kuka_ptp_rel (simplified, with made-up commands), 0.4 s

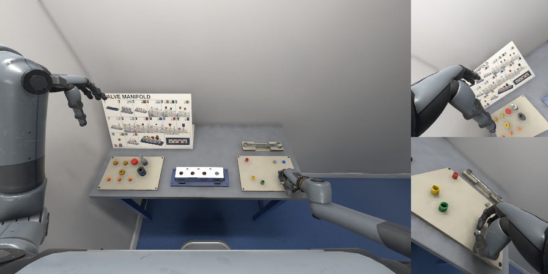R joints -3 73 -54 96 -14 -19 92, 420 -390 11, 0 0 -100, 100 0 0, 4, tips 17 30 108, 25 57 109, 6 44 69, -13 41 62. L joints 16 43 15 132 46 -109 22, 491 355 437, 0 0 -100, -100 0 0, 96, tips 17 13 122, 29 -106 123, 6 -107 125, -18 -107 121. Torso joints 868. Base. Head 0 52. Camera 126 0 752, 62 0 -78, 0 -100 0

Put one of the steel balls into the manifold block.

R: PTP_REL {A1 1.82, A2 3.97, A3 -1.79, A4 8.54, A5 3.90, A6 -5.92, A7 -1.00}
R: GRIP(0.1)
R: SET_thumb({thumb_x 0.8, thumb_y 1.2, thumb_z -0.1})
R: SET_ring({ring_x -0.1, ring_y -0.2, ring_z -1.0})
L: PTP_REL {A1 0.03, A2 0.01, A3 0.02, A4 -0.10, A5 0.02, A6 0.03, A7 -0.05}
